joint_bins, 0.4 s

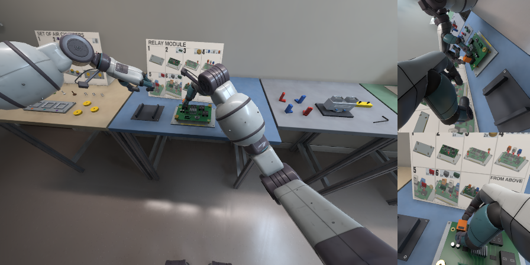R joints 70 12 -34 106 25 -86 64, 781 86 75, 2 52 -85, 99 -13 -5, 17, tips 22 32 153, 23 85 155, 9 56 80. L joints 104 65 -70 101 108 -52 -74, 780 285 135, 49 -6 -87, 2 100 -6, 17, tips 25 -32 133, 25 -85 135, 9 -54 92. Torso joints 388. Base. Camera 228 3 493, 64 2 -77, 4 -100 0

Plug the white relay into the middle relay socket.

129 128 129 129 129 127 128 45 128 129 127 128 128 128 128 127 132 128 128 128 128 128 128 128 37 128 128 128 128 128 128 128 128 128 128 128 128 128
